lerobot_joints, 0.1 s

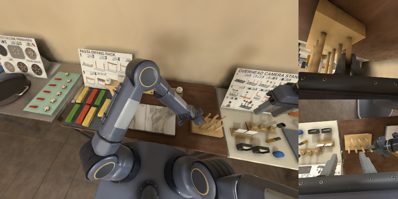R joints -16 -13 -25 97 -26 92 -10, 293 -391 369, 0 0 -100, 0 100 0, 52. L joints -38 65 15 100 43 -19 -67, 394 -266 87, 36 -61 -71, 86 50 0, 11. Torso joints 530. Base. Camera 42 9 731, 55 9 -83, 16 -99 0
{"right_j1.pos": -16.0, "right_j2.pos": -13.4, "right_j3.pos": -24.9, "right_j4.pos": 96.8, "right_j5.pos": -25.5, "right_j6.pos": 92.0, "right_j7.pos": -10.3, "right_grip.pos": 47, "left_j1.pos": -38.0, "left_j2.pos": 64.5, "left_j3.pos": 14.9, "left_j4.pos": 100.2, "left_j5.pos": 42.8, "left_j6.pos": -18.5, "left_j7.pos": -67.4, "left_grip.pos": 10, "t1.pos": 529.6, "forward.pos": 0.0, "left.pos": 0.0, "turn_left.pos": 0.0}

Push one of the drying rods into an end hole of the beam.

{"right_j1.pos": -16.0, "right_j2.pos": -13.5, "right_j3.pos": -24.9, "right_j4.pos": 96.8, "right_j5.pos": -25.5, "right_j6.pos": 92.0, "right_j7.pos": -10.3, "right_grip.pos": 47, "left_j1.pos": -39.3, "left_j2.pos": 63.0, "left_j3.pos": 13.8, "left_j4.pos": 100.3, "left_j5.pos": 44.5, "left_j6.pos": -17.2, "left_j7.pos": -67.8, "left_grip.pos": 0, "t1.pos": 529.6, "forward.pos": 0.0, "left.pos": 0.1, "turn_left.pos": 0.0}
